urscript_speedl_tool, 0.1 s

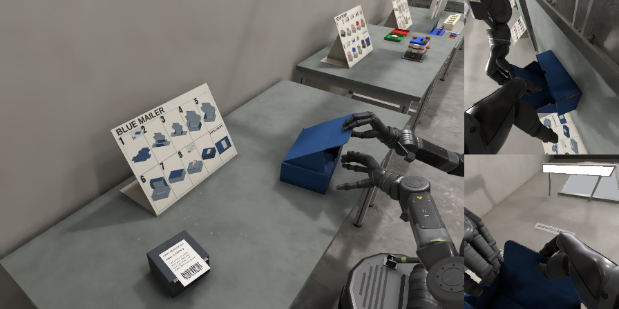R 383 568 901, -97 23 2, -23 -97 1, 0, tips 15 39 124, 20 54 126, 4 51 124, -12 48 122, -28 50 109. L 352 652 772, -85 36 38, -39 4 -92, 96, tips 15 12 123, 21 -103 125, 4 -106 125, -12 -107 122, -28 -105 102. Base. Camera 1550, 0 60 80, 100 -1 0

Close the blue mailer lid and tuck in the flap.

speedl(in_tool([0.000, 0.000, 0.000, 0.00, 0.00, 0.00]), a=5) # right
rq_move(255) # right
set_thumb([-0.002, -0.010, 0.000]) # right
set_index([0.000, 0.000, 0.000]) # right
set_middle([0.000, 0.000, 0.000]) # right
set_ring([0.000, 0.000, 0.000]) # right
set_little([0.000, 0.000, 0.000]) # right
speedl(in_tool([-0.025, 0.106, 0.018, -0.10, 0.48, -0.14]), a=5) # left
rq_move(0) # left
set_thumb([0.000, 0.000, 0.000]) # left
set_index([0.000, 0.000, 0.000]) # left
set_middle([0.000, 0.000, 0.000]) # left
set_ring([0.000, 0.000, 0.000]) # left
set_little([0.000, 0.000, 0.000]) # left
set_base([0.000, 0.000, 0.00])
